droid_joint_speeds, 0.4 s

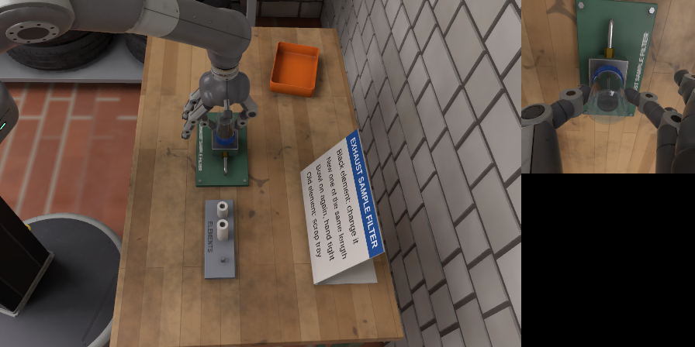R joints -11 52 38 92 -55 59 -152, 533 368 968, 0 0 -100, -94 -35 0, 42, tips 0 -34 175, 30 95 176, 0 31 178, -30 95 176. Torso joints 870. Camera 765 -289 1824, -10 53 -84, 95 29 7

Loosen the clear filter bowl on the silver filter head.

[-0.12, -0.06, -0.18, -0.01, 0.21, -0.08, 1.06, 0.62, 0.000, -0.021, 0.000, 0.000, 0.039, -0.020, 0.000, 0.020, 0.001, 0.000, 0.043, -0.025, 0.000]
